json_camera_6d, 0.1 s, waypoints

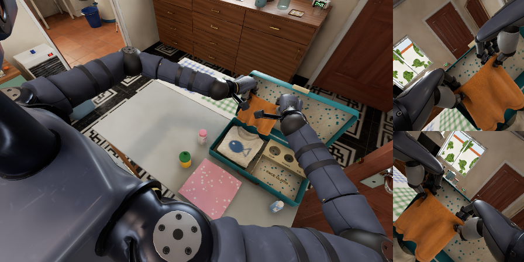R 329 -87 707, 16 15 98, 29 -95 9, 3, tips 15 42 122, 23 60 126, 4 60 126, -13 55 122, -28 55 109. L 232 -150 754, 38 28 88, -70 71 8, 2, tips 18 -42 123, 21 -60 127, 4 -58 126, -12 -50 122, -28 -52 109. Base. Camera 765, -1 -58 -82
{"right": {"position": [0.329, -0.087, 0.707], "rotation": [-0.943, -0.270, 0.197, 0.292, -0.952, 0.094], "gripper": 0.003, "thumb": [0.015, 0.042, 0.122], "index": [0.023, 0.060, 0.126], "middle": [0.004, 0.060, 0.126], "ring": [-0.013, 0.055, 0.122], "little": [-0.028, 0.055, 0.109]}, "left": {"position": [0.232, -0.150, 0.754], "rotation": [0.599, 0.648, -0.471, -0.703, 0.707, 0.080], "gripper": 0.002, "thumb": [0.018, -0.042, 0.123], "index": [0.021, -0.060, 0.127], "middle": [0.004, -0.058, 0.126], "ring": [-0.012, -0.050, 0.122], "little": [-0.028, -0.052, 0.109]}, "base": [0.000, 0.000, 0.000]}

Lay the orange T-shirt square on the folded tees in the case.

{"right": {"position": [0.328, -0.081, 0.712], "rotation": [-0.942, -0.274, 0.195, 0.296, -0.950, 0.095], "gripper": 0.000, "thumb": [0.020, 0.074, 0.104], "index": [0.020, 0.038, 0.116], "middle": [0.005, 0.047, 0.120], "ring": [-0.013, 0.053, 0.122], "little": [-0.028, 0.055, 0.109]}, "left": {"position": [0.229, -0.144, 0.760], "rotation": [0.599, 0.649, -0.470, -0.704, 0.706, 0.077], "gripper": 0.000, "thumb": [0.018, -0.057, 0.117], "index": [0.020, -0.045, 0.122], "middle": [0.004, -0.050, 0.122], "ring": [-0.012, -0.051, 0.122], "little": [-0.028, -0.053, 0.109]}, "base": [0.000, 0.000, 0.000]}
